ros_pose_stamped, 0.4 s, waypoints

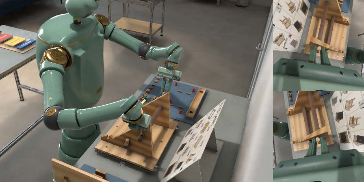R 494 -313 224, 6 50 -87, 99 -11 0, 14. L 526 -31 229, -5 -50 -86, -99 11 -1, 14. Base. Camera 753 -1193 1037, -25 79 -56, 95 32 2
right_pose: {position: {x: 0.4939, y: -0.3129, z: 0.2235}, orientation: {x: -0.721, y: -0.643, z: -0.193, w: 0.172}}
right_gripper: {position: 0.0145}
left_pose: {position: {x: 0.5260, y: -0.0315, z: 0.2286}, orientation: {x: 0.645, y: -0.718, z: 0.177, w: 0.192}}
left_gripper: {position: 0.0145}
base: {forward: 0.0000, left: 0.0000, turn_left: 0.000}

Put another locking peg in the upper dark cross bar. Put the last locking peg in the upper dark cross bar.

right_pose: {position: {x: 0.4934, y: -0.3115, z: 0.2223}, orientation: {x: -0.721, y: -0.643, z: -0.193, w: 0.172}}
right_gripper: {position: 0.0005}
left_pose: {position: {x: 0.5256, y: -0.0312, z: 0.2252}, orientation: {x: 0.645, y: -0.718, z: 0.177, w: 0.192}}
left_gripper: {position: 0.0005}
base: {forward: 0.0000, left: 0.0002, turn_left: 0.000}
